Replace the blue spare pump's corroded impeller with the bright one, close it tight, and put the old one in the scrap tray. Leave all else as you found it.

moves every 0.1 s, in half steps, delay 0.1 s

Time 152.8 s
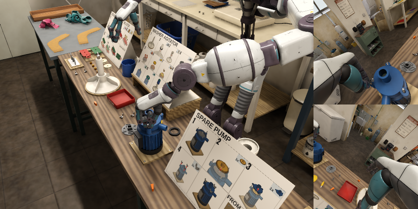C536 R459624573500600500419500441119t521487652i530630654m506630655e473595701 L487664448491600498598509515000t521454653i525435655m509446585e626579453

L500464500i501505498m500499497
L500476500
hold
hold
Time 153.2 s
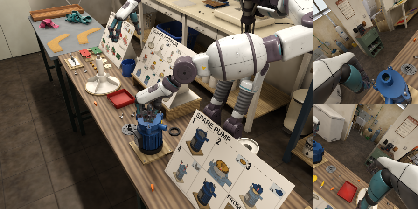C536 R459624573500600500419500441119t521487652i530630654m506630655e473595701 L487658448491600498598509515000t521456654i525437654m509445582e627576453

L499496501i500502499
L492472509e496482502
L481450520e487472502
L459458549t502490497e463478507
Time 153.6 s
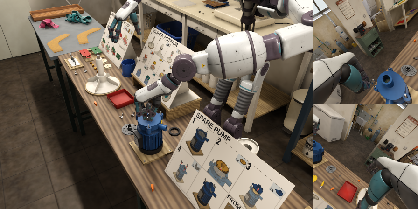C536 R459624572500600500419500441119t521487652i530630654m506630655e473596701 L485654449491600498598509515000t521456654i525437654m509445582e627575453

L440490572e439494512
L429510581e427502516
L429518581500502500500e424506519
L431524581e424510522
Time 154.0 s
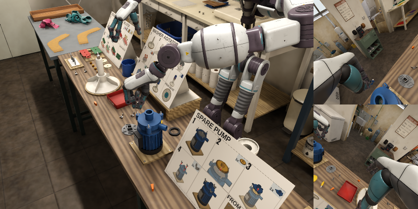C536 R459624573500600500419500441119t521487652i530630654m506630654e473595701 L473652463492600498599509515000t521456654i525437654m509445582e616572455

L434522581e423512526
L433522582e423514529
L432522584500502500500t502488497i500503499m500500499e422516533
L432526584t503487496i501505498m500499498e422520536
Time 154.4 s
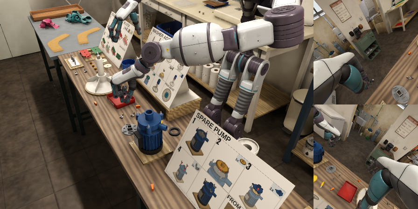C536 R459624573500600500419500441119t521487652i530630654m506630655e473595701 L457657482492600499599508514000t521455654i525437654m509445581e596576462

L431524581t502489497i500503499e425518539
L434524581t502490497i500502499e425518542
L437530578499502501500t502489497i500504499e428524544
L443546572t503488496i501505498e435534546
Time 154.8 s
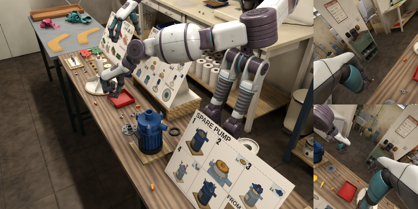C536 R458624573500600500419500441119t521487652i530630654m506630654e473595701 L445662497492600499599508513000t521455654i525437655m509444580e584578468

L451564561t503487496i501507498m500500499e442544544
L467588541t503487496i502510496e457554537
L482602519500502503500i502512496e474562528
L493610504t502487496e486566523
